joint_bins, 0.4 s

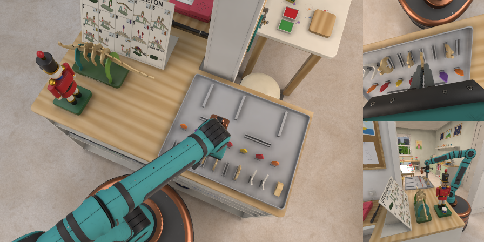R joints 28 -19 128 0 71 -28, 404 -184 118, 0 0 -100, 0 100 0, 5. Base. Camera 135 -189 1146, 32 13 -94, 39 -92 1

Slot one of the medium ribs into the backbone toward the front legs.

96 127 115 128 142 160 1 128 128 128
